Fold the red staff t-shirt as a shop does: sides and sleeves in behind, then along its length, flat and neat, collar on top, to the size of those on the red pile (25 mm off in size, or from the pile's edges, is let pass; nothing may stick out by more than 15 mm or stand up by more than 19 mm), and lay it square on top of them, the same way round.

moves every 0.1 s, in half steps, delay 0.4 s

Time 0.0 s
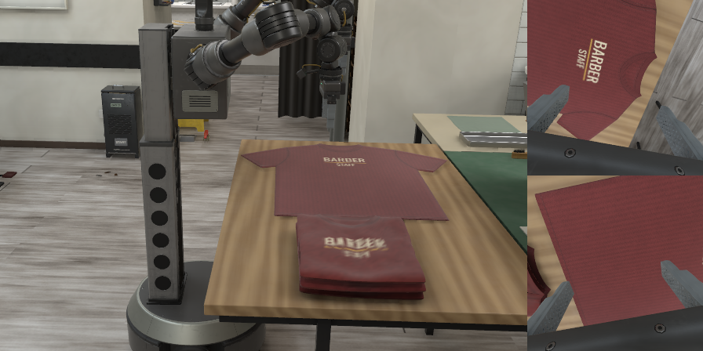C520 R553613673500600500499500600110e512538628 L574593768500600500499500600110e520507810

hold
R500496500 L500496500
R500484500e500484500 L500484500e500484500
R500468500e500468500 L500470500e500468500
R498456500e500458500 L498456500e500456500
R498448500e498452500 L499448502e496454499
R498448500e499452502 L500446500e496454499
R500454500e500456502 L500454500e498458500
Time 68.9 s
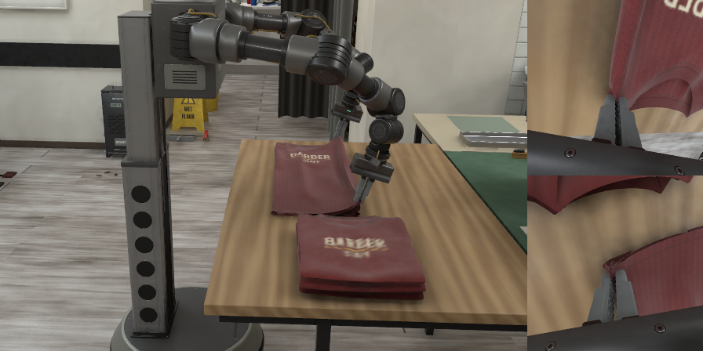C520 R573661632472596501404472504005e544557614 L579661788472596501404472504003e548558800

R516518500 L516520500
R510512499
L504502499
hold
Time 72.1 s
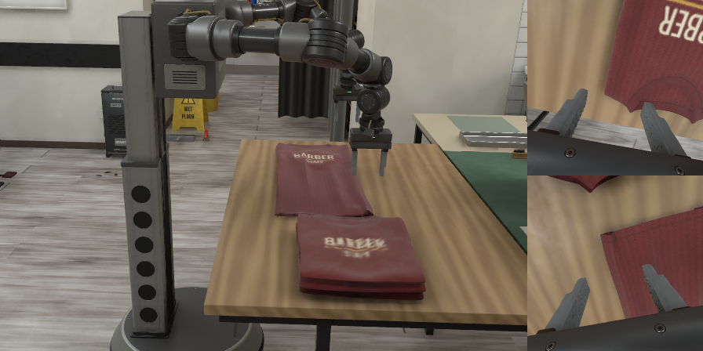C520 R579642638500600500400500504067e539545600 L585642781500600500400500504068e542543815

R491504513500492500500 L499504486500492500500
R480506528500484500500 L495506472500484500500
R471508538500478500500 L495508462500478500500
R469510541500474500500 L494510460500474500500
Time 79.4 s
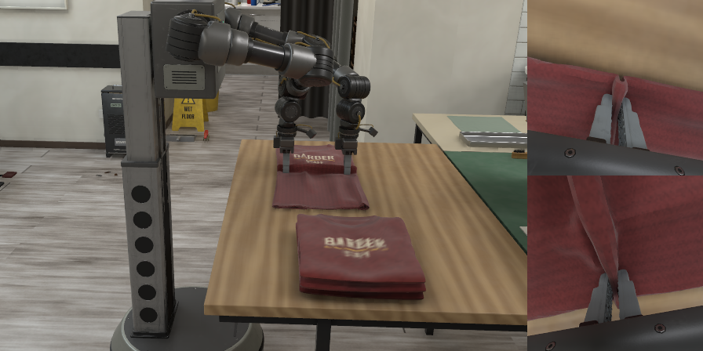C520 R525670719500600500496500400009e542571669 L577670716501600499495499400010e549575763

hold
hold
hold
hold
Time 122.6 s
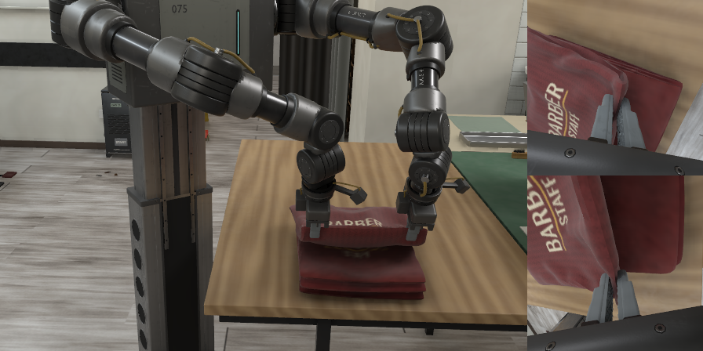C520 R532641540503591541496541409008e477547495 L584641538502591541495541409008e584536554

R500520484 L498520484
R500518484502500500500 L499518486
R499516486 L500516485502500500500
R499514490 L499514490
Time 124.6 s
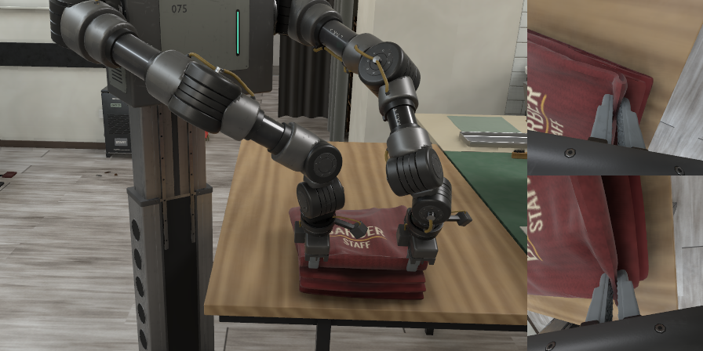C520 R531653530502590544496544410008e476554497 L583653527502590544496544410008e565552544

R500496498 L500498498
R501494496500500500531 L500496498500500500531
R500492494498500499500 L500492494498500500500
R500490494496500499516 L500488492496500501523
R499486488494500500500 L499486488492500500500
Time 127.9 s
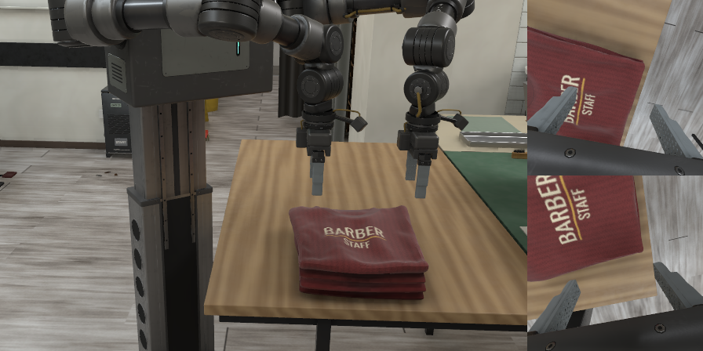C520 R531612540500600500496500400092e487518506 L584612538500600500495500400093e605514587

L506480556502500500503e514480548
L505478563
L506476564502500500504
L506476566
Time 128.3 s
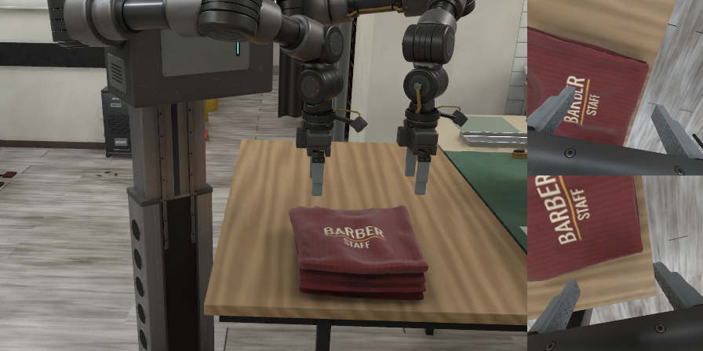C520 R531612540500600500495500400092e487518506 L584610542500600500495500400098e607514590

L507476568504500501500
L507476570
L509476568502500500505
L507478562502500500500
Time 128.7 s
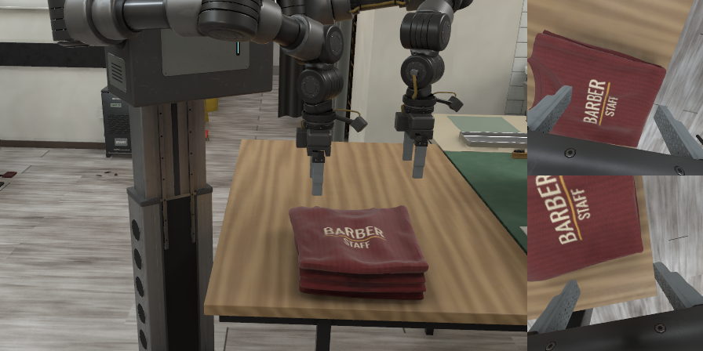C520 R531612540500600500496500400092e487518506 L586605555501600501495501400104e610510601

L506478556
L504482547
L503486538
L502492522
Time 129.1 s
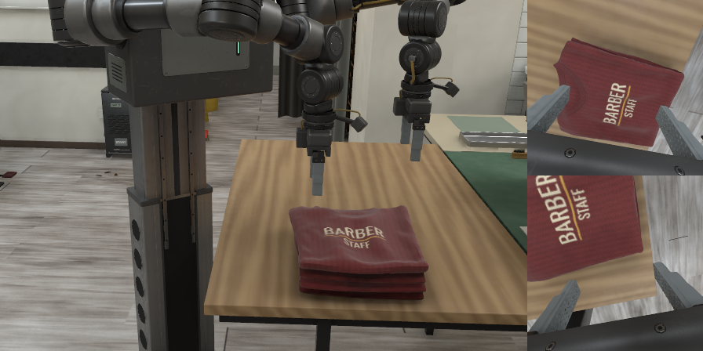C520 R531612540500600500496500400092e487518506 L587600569501600502495502400109e612509616

hold
L500498500502500500500
hold
R500500500500502500500
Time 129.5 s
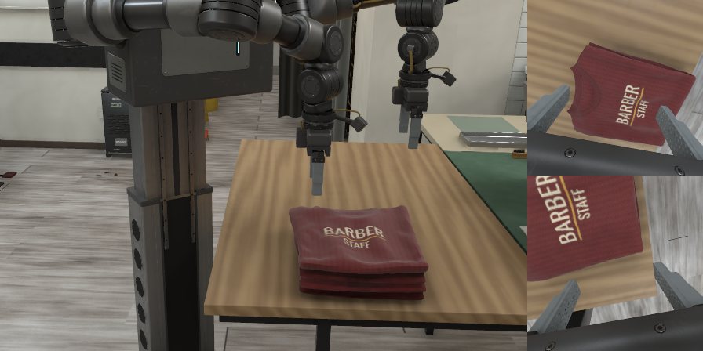C520 R531612540500600500495500400092e487518506 L588597579500600503495503400109e612510628

R500500500500508502500
R500502500502514501503
R500504500502520501500
R500504498502524501493
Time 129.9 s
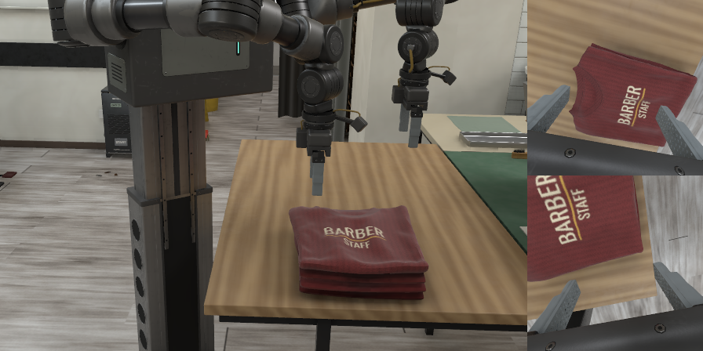C520 R531612540500600500495500400092e487518506 L588597579501600503495503400109e612510629

R501504498502526501500
R501504498502528501492
R502504500500530502500
R502504500500530502500
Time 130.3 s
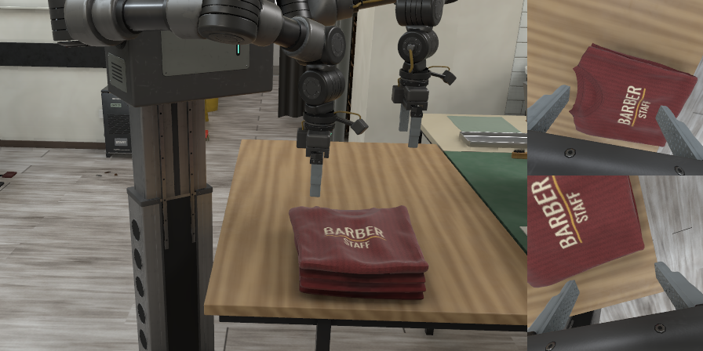C520 R531612540499600501484501401095e487519505 L588597579501600503495503400109e612510629

R502506500502532501500
R502506500502534501496e500506498
R502506500502536501500
R501506498503536503500
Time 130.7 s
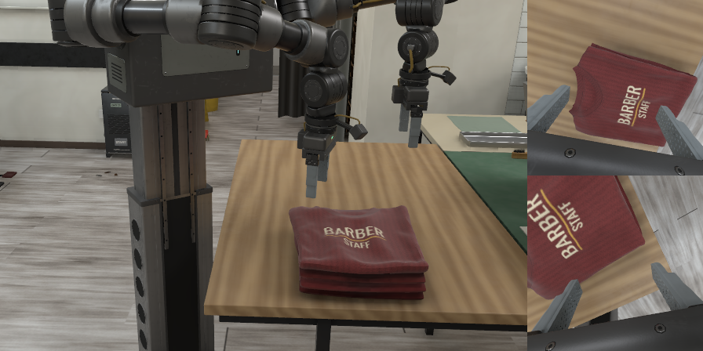C520 R532613540498600502464502407087e487521505 L588597579501600503495504400109e612510628

R500506498503538503500e497500495
R502504500502538501496 L500500500e498496500
R502504500502538501500
R504504499502536501500
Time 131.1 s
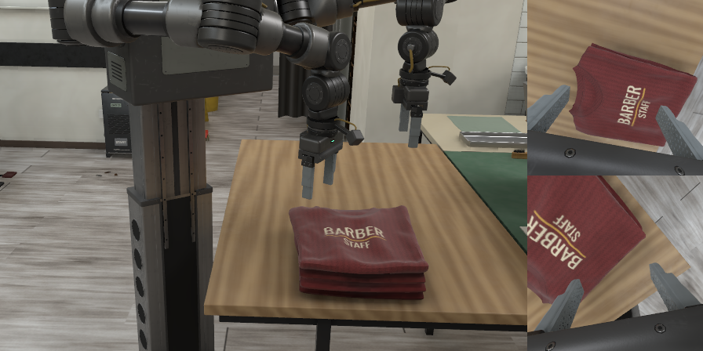C520 R532615539498600505441503419083e487523505 L588597579501600503495504400109e612509628

R501508498503536503500
R501506498503536503496
R503506497502536501500
R504506499502536501500
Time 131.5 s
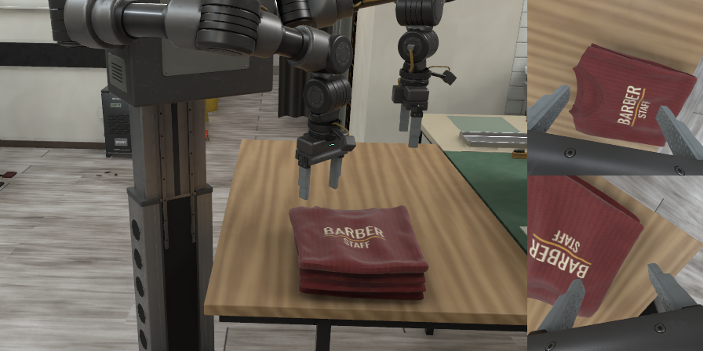C520 R533616539498600508421503439079e486524504 L588597579501600503495503400109e612509628

R502506500502534501500
R502506500502532501497e499500496
R502504500502530501500
R502504500502528501500
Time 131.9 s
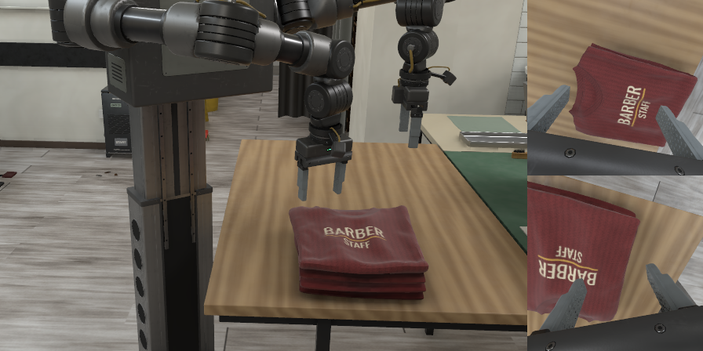C520 R533617539498599510408502462075e485528502 L588597579501600503495503400109e612509628

R502504500502526501500
R501504498502524501497
R501504498500522502500
R500502498500518502500
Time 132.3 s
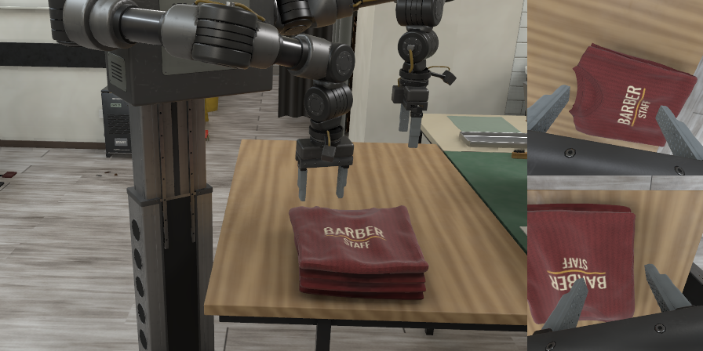C520 R534618539500599512401501484072e485529502 L588597579501600503495504400109e612509628

R500500502500510502500
R500500500500504500500
hold
hold
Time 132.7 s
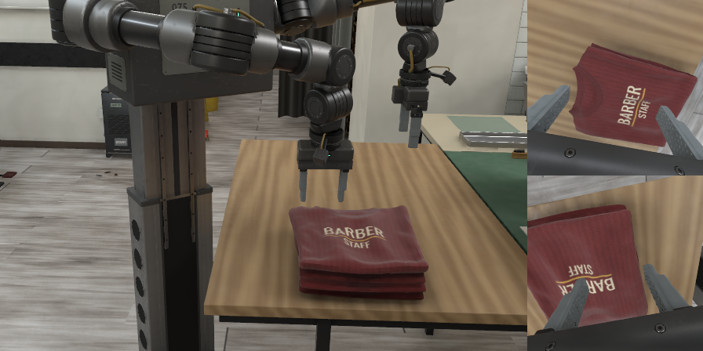C520 R534619538500599513400500501069e484532501 L588597579501600503495504400109e612509628

hold
hold
hold
hold
hold
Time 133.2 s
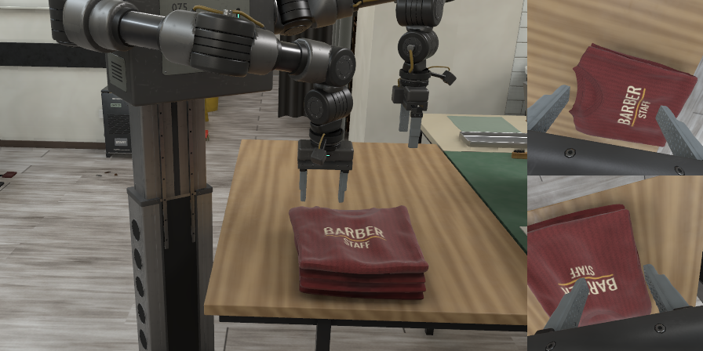C520 R534619538501599513400500505069e484532500 L588597579501600503495503400109e612509628

R499520502
R500540506
R501558512
R501566512
R501570514
R501568514
R501560512
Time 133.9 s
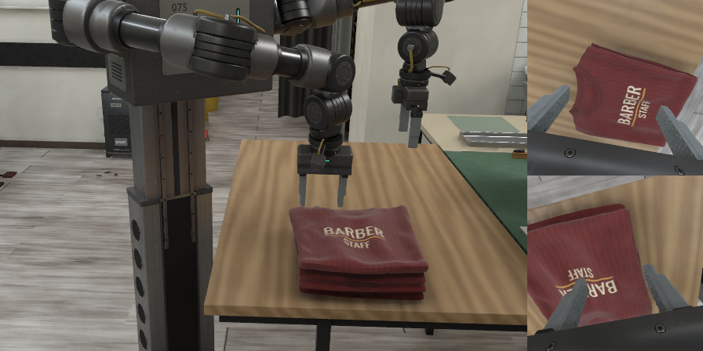C520 R534623539501599513400500504069e484535501 L588597579501600503495503400109e612509628

R500548508
R501534506
R500524502
R500520500
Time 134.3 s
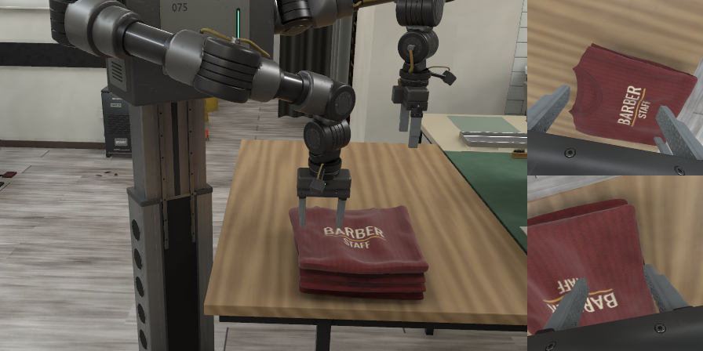C520 R535638542500599513400500504069e485545506 L588597579501600503495503400109e612509628

R500522500
R500526500
R498528500
R498526499500500500497
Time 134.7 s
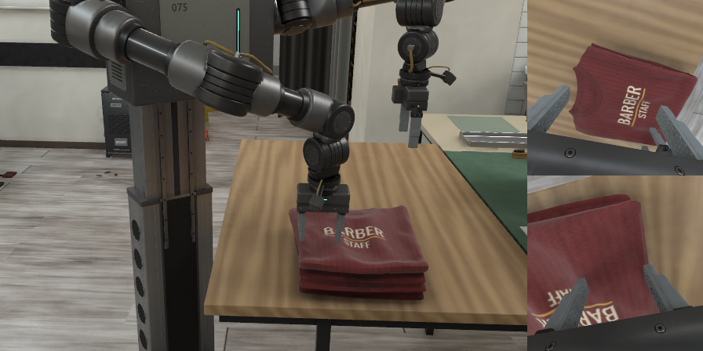C520 R535646543500599513400500504069e486551509 L588597579501600503495503400109e612509628

R498524500502500500509
R500522500
R500518500
R500516500
